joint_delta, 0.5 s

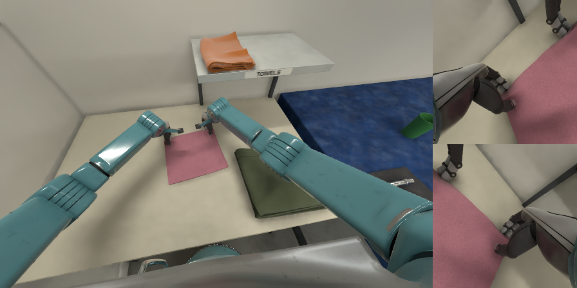R joints 61 -3 -45 39 22 -52 21, 654 -43 16, -4 -1 -100, 97 23 -4, 31, tips 15 25 124, 21 70 125, 4 72 125. L joints 54 17 -54 68 19 -67 50, 619 145 16, -3 0 -100, -99 -12 3, 31, tips 15 -25 124, 21 -70 125, 4 -72 125. Torso joints 321. Base. Head -8 52. Camera 137 -10 570, 61 -8 -79, -14 -99 0

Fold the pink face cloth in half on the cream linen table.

R501517460522524498524469t501519496i499487498m500491499 L494504499511496497506469t501482496i500513497m500509499
